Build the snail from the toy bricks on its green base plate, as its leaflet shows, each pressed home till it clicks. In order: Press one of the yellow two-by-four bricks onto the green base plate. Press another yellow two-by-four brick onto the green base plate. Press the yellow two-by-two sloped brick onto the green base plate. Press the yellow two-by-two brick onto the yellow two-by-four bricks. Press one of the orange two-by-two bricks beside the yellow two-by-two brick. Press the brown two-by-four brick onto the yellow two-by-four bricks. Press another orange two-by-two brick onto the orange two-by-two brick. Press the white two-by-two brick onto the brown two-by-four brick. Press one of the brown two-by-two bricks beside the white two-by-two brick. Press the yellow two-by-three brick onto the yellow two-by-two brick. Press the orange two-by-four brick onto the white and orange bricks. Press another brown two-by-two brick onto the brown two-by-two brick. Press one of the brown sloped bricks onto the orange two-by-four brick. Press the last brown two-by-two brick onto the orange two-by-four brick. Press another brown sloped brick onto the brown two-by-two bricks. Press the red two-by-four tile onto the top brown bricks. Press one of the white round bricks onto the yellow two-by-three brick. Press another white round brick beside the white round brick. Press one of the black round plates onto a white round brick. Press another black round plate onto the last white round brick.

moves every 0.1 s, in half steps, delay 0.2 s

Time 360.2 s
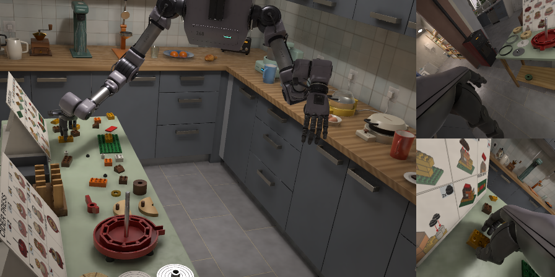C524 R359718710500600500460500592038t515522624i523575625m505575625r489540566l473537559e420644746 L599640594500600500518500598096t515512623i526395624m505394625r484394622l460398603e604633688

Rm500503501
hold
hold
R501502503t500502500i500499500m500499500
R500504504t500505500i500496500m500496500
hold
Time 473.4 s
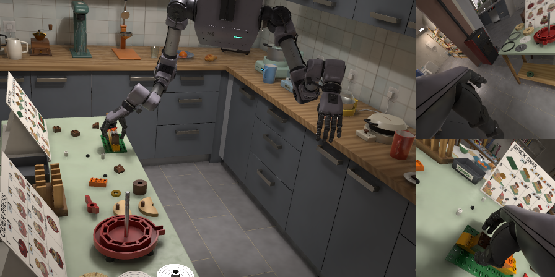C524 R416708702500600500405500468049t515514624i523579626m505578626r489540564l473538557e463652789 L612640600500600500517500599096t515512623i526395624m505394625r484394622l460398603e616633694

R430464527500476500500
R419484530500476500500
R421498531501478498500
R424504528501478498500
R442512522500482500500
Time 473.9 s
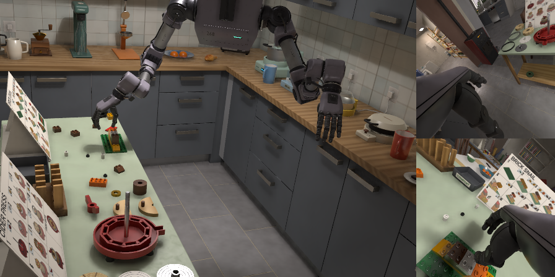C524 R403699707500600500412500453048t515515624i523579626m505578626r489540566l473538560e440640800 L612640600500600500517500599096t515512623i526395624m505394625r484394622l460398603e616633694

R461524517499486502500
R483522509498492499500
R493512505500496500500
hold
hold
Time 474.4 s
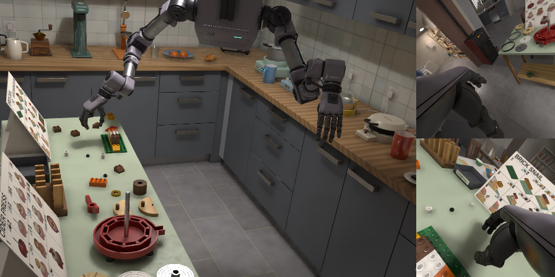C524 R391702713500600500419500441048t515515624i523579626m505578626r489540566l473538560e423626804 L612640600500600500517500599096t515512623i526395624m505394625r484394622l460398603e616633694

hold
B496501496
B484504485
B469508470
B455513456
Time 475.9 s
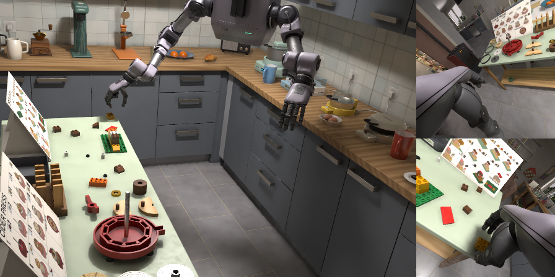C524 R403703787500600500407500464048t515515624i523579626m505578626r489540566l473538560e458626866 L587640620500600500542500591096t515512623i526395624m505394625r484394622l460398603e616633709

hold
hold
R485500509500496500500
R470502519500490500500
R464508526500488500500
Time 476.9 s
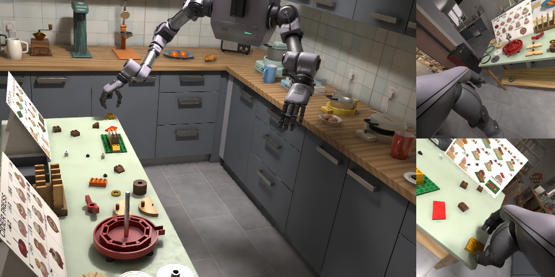C524 R395707791500600500411500454048t515515624i523579626m505578626r489540566l473538560e452621866 L587640619500600500542500591096t515512623i526395624m505394625r484394622l460398603e616633708

hold
hold
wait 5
R500500498
hold
hold
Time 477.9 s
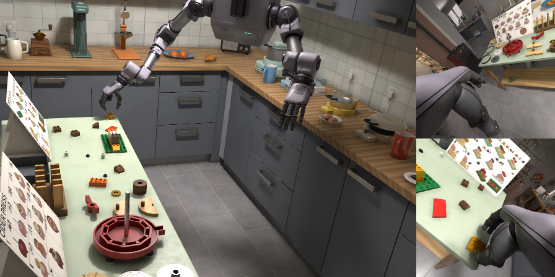C524 R395709791500600500411500454048t515515624i523579626m505578626r489540566l473538560e454624865 L587640619500600500542500591096t515512623i526395624m505394625r484394622l460398603e616633708

hold
R496522499i500499500m500499500
R493542496500502500500t501508500i500495499m500496499r500500499l500500499
R497550495t500501501i500498500m500498500r500501500l500499500
R498544500t500505500i500497500m500497500r500501500
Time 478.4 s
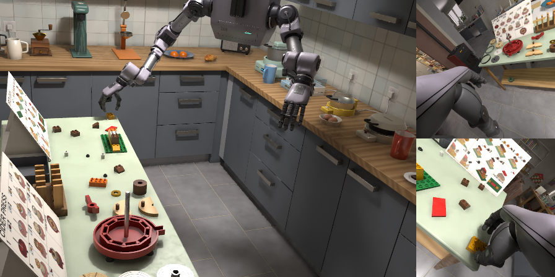C524 R394712791500600500411500454048t515515624i523578626m505577626r489540566l473538560e455626864 L587640620500600500542500591096t515512623i526395624m505394625r484394622l460398603e616633708

R500528502t500498500i500501500m500501500r500500501
R500514502
R500504500
hold
hold
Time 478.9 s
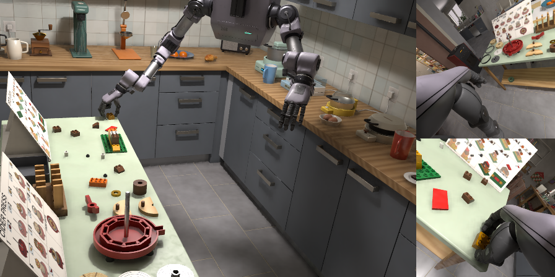C524 R394720790500600500411500455043t515518624i523576625m505576625r489540566l473537560e461634859 L587640619500600500542500591096t515512623i526395624m505394625r484394622l460398603e616633708

hold
R502502500t500504500i500497500m500497500
R501502502t500505500i500495500m500495500
R501502502
Rt500504500i500495500m500495500
Rt500504500i500495500m500495500
Rt500504500i500495500
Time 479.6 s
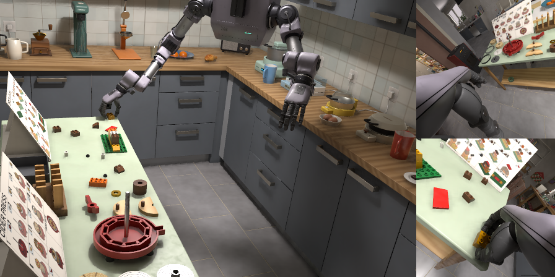C524 R394720791500600500411500455036t515521624i523572625m505572625r489540566l473537560e461634859 L587640619500600500542500591096t515512623i526395624m505394625r484394622l460398603e616633708

Rt500504500i500495500m500495500
Rt500501500i500499500m500499500
R500494500t501516496i499493498m500493497r500500498l500501499
R500470498500502500500t503532489i499486495m500487494r500500497l500500497
R501440494t505541482i498480493m500481492
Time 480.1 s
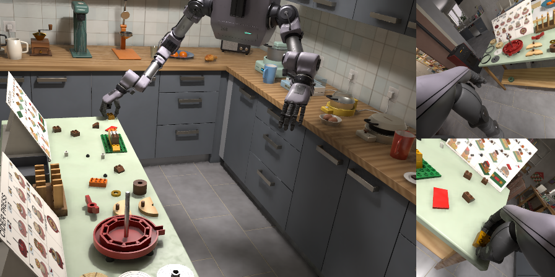C524 R394720791500600500411500455029t515523625i522568626m505567626r489540566l473537560e461634859 L587640619500600500542500591096t515512623i526395624m505394625r484394622l460398603e616633708

R506420475500504500500m500482492r500500497l500500497
R512416452500504500500t505540482i498479493m500480492r500500497l500500498
R517434424500506500500m500480491l500500498
R520454406500506500500r500500497l500500498
R523478394500506500500
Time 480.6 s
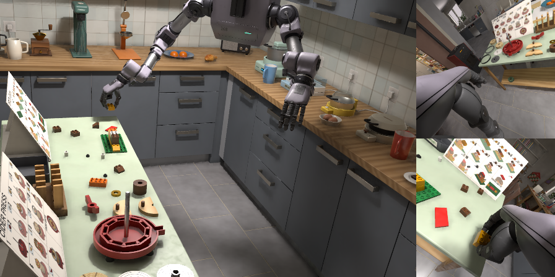C524 R396703784500600500409500458025t515527624i522567625m505567625r489540562l473537556e454626863 L587640619500600500542500591096t515512623i526395624m505394625r484394622l460398603e616633708

R523492394500504500500i498478492r500501497l500501498
R524498391500504500500
R525498393500504500500
R525500395500506500500r500501498l500501498
R527504393500506500500
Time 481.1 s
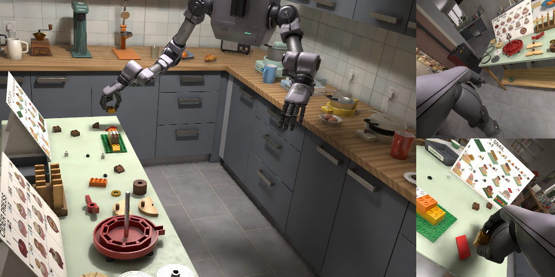C524 R401699757500600500407500462025t515527624i522567625m505567625r488541558l473538553e465646840 L587640619500600500542500591096t515512623i526395624m505394625r484394622l460398603e615633708

R526504397500506500500
R521504408
R516508428500504500500t506539482r500501499l500501499
R512510452
R506512475
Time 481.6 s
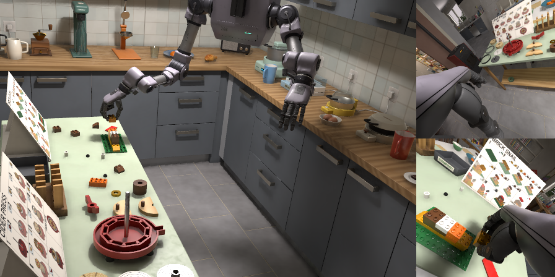C524 R408699731500600500406500466025t515527624i522567625m505567625r488542556l473539551e476654809 L587640619500600500542500591096t515512623i526395624m505394625r484394622l460398603e615633708

R500510492
R498506500
hold
R500502500
hold
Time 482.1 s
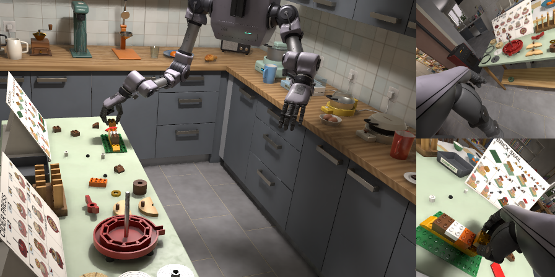C524 R409702726500600500406500467025t515527624i522567625m505567625r488543555l472540550e479654801 L587640619500600500542500591096t515512623i526395624m505394625r484394622l460398603e616633708

hold
hold
R501512502
R503522505500498500500
R503526503
R500520500
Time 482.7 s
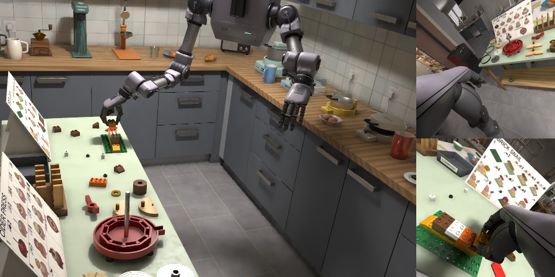C524 R409704726500600500406500467025t515527624i522567625m505567625r488543555l472540550e479654801 L587640619500600500542500591096t515512623i526395624m505394625r484394622l460398603e616633708

R499514498
R500510500
R500506500
R500504500
hold
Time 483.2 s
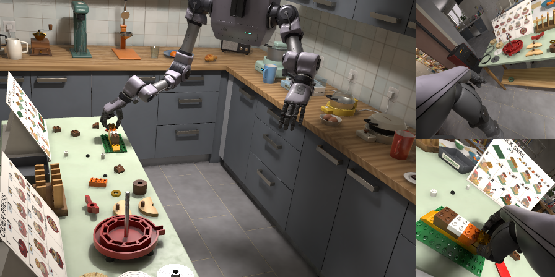C524 R409708726500600500406500466025t515527624i522567625m505567625r488543555l472540550e479654801 L587640619500600500542500591096t515512623i526395624m505394625r484394622l460398603e616633708

hold
hold
R500496498
R500492498
hold
R499498498
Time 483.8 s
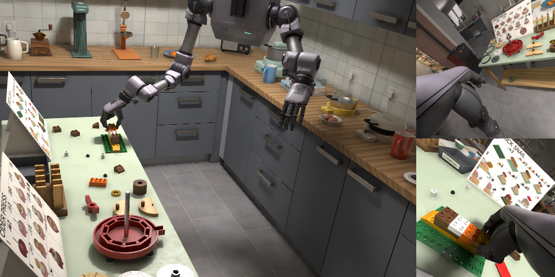C524 R409708726500600500406500466025t515527624i522567625m505567625r488543555l472540550e479654801 L587640619500600500542500591096t515512623i526395624m505394625r484394622l460398603e616633708

R500504498
R500506498
R502506500
R502504500
hold
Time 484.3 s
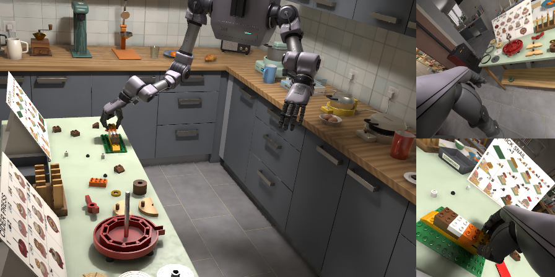C524 R409708726500600500406500466025t515527624i522567625m505567625r488543555l472540550e479654801 L587640619500600500542500591096t515512623i526395624m505394625r484394622l460398603e616633708

R500502500
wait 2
R500510500
R500518500
R502522500
R502524500
hold
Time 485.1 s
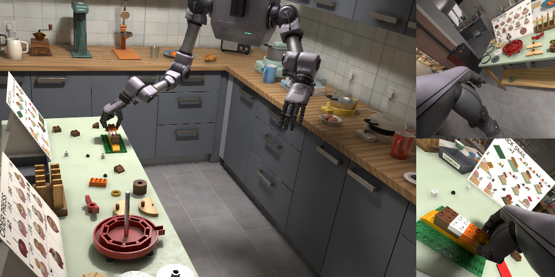C524 R409709726500600500406500466025t515527624i522567625m505567625r488543555l472540550e479654801 L587640619500600500542500591096t515512623i526395624m505394625r484394622l460398603e616633708

R503522503
hold
R505520503
R505512503
R505502503
R503500503
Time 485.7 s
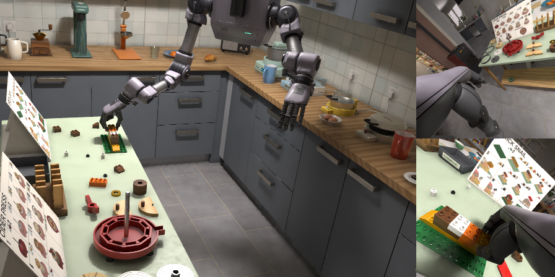C524 R408709725500600500406500466025t514525624i522565625m505565624r488543555l472540550e479654800 L587640619500600500542500591096t515512623i526395624m505394625r484394622l460398603e616633708

R504500501
hold
hold
hold
R500500500t502522493i499490497m500490496
R500498500t499500500i500499500m500499500
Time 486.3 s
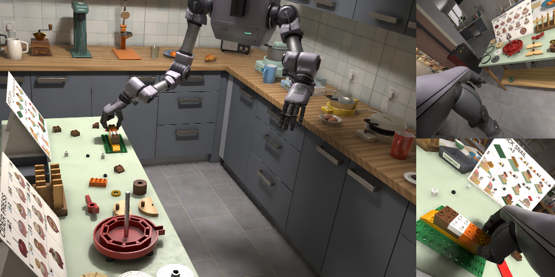C524 R409709726500600500406500466025t515525624i522565625m505565624r488543555l472540550e479654801 L587640619500600500542500591096t515512623i526395624m505394625r484394622l460398603e616633708

Rt500499500i500501500m500501500
hold
Rt500501500i500501500m500501500
Rt500500499i500501500m500501500
Rt500496500i500505500m500505500r500500501
Rt501493499i501509500m500509500r500498505l500499504
Rt501491500i501510500m500511500r500497506
Rt500495500m500507500r500497507l500499504
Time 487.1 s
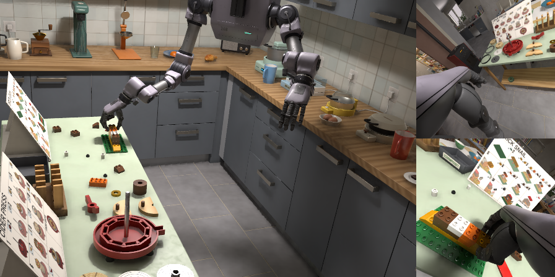C524 R409709726500600500406500466032t514522624i522568625m505569625r488543555l472540550e479654801 L587640619500600500542500591096t515512623i526395624m505394625r484394622l460398603e616633708

R500494500r500499506l500499505
R500474500500496500500t500501500
R496456501500490500500l500499504
R489446501500482500500r500500501
R481454501500478500500
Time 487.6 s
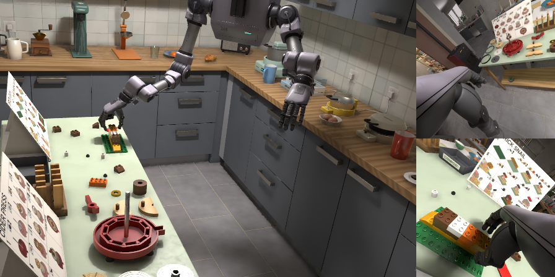C524 R409707726500600500406500466049t515514624i523578625m505579625r489540565l473538557e479654801 L587640619500600500542500591096t515512623i526395624m505394625r484394622l460398603e616633708

R473472499500480500500
R474490497500484500500
R484498498
R494500499
hold
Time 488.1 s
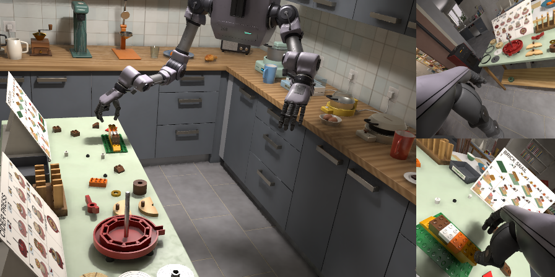C524 R404697726500600500413500451048t515515624i523578625m505579625r489540566l473538559e473653805 L587640619500600500542500591096t515512623i526395624m505394625r484394622l460398603e616633708

hold
B502499502
B506497511
B512493525
R501498498 B519488540
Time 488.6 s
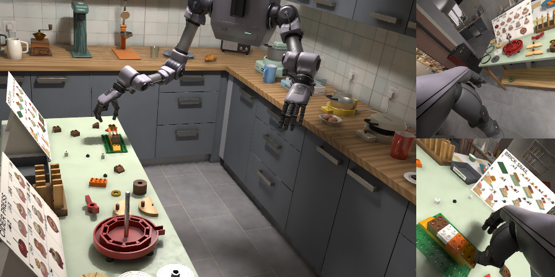C524 R403698725500600500414500450048t515515624i523578625m505579625r489540566l473538559e472653804 L587640619500600500542500591096t515512623i526395624m505394625r484394622l460398603e616633708

B526484554
B531482563
B535480571
B537480575
B538479577
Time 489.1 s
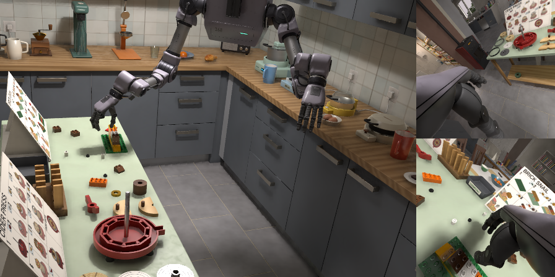C524 R406697696500600500422500437048t515515624i523578625m505579625r489540566l473538559e462653785 L604640620500600500527500596096t515512623i526395624m505394625r484394622l460398603e619633712

B536480572
B532482565
B527485556
B522487546
B516491533
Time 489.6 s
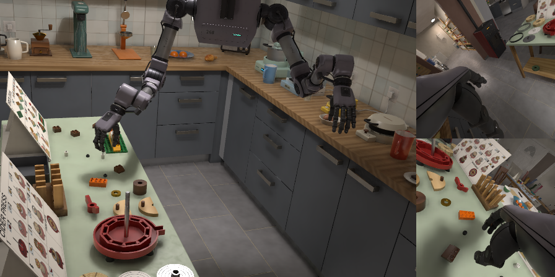C524 R422697647500600500441500419048t515515624i523578625m505579625r489540566l473538559e452653748 L632640625500600500501500600096t515512623i526395624m505394625r484394622l460398603e623633718

B508495517
hold
hold
hold
hold
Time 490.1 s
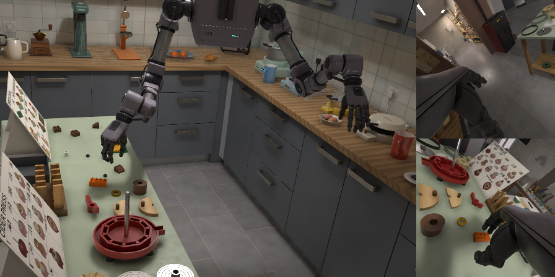C524 R431697630500600500450500413048t515515624i523578625m505579625r489540566l473538559e451653733 L643640630500600500491500600096t515512623i526395624m505394625r484394622l460398603e624633721

hold
R497500497500498500500
R484500488500486500500
R470498476500474500500
R461498468500468500500
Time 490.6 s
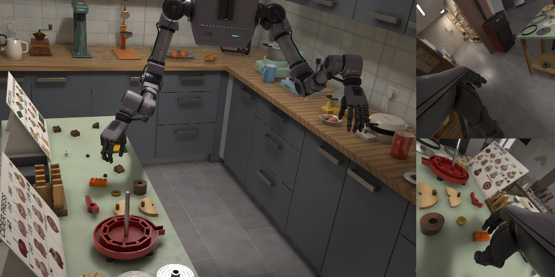C524 R431697630500600500451500413048t515515624i523578625m505579625r489540566l473538559e451653733 L643640630500600500491500600096t515512623i526395624m505394625r484394622l460398603e624633721

R461500468500466500500
R463506469500466500500
R464516474500468500500
R473528479499468499500
R480538486499468499500
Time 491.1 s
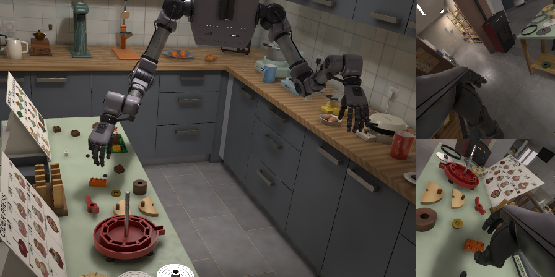C524 R421698623500600501478501402048t515515624i523578625m505579625r489540566l473538559e441648727 L643640630500600500491500600096t515512623i526395624m505394625r484394622l460398603e624633721

R489542492500472500500
R494540494499478501500
R499524499
R500512503
R501504501500500500500
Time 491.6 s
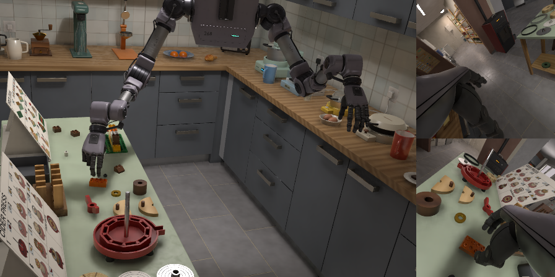C524 R417708620500600500502500400048t515515624i523578625m505579625r489540566l473538559e437644720 L643640630500600500491500600096t515512623i526395624m505394625r484394622l460398603e624633721

hold
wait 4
R499500501
R500500503
hold
R500500500
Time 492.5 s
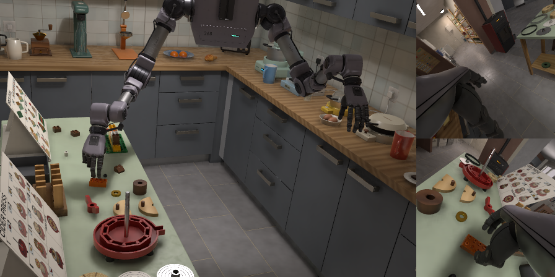C524 R418709620500600500503500400048t515515624i523578625m505579625r489540566l473538559e437644720 L643640630500600500491500600096t515512623i526395624m505394625r484394622l460398603e624633721

hold
R500502500t500502500i500498500m500499500
R501522501t500504500
R503542500t501515498i499493499m500494499r500501498l500500499
R503548500500502500500t500501500i500499500m500498500r500500501l500500501
R499540499t500509499i500495499m500495499r500500499l500500499
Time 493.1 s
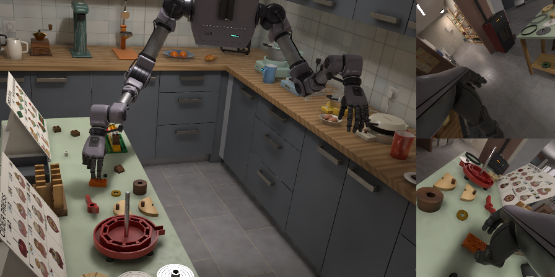C524 R418712620500600500503500400045t515518624i523577625m505578625r489540566l473538559e438644720 L643640630500600500491500600096t515512623i526395624m505394625r484394622l460398603e624633721

R499528499500500500500t499493501i500502501m500501501r500500501l500500501
R501512499
R500504500i500503501r500500501
Rm500501500
hold
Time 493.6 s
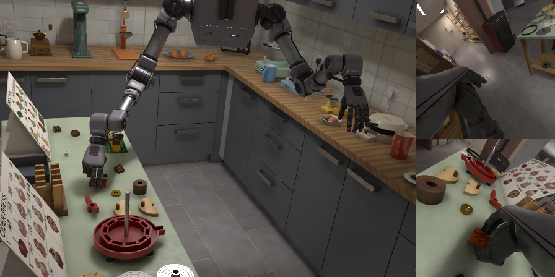C524 R418719620500600500502500400041t515519624i523575626m505575625r489540566l473538560e441643716 L643640630500600500491500600096t515512623i526395624m505394625r484394622l460398603e624633721

hold
R500502500t500502500i500498500m500498500
R500504497t500505500i499494499m500495500
hold
Rt500504500i500495500m500495500
Rt500503500i500496500m500495500
Rt500503500
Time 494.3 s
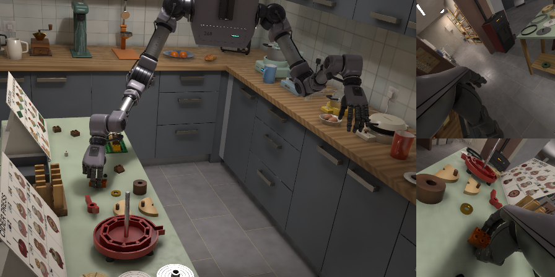C524 R418720620500600500502500400035t515521624i523571625m505572625r489540566l473538560e441643715 L643640630500600500491500600096t515512623i526395624m505394625r484394622l460398603e624633721

Rt500503500i500496500m500495500
Rt500499500i500496500m500500501
R500496500t501514497i500494499m500494498r500500499l500500499
R499478501500504500500t503530490i499488496m500487494r500500497l500500497
R500460503500510500500t505542482i499482493m500481490
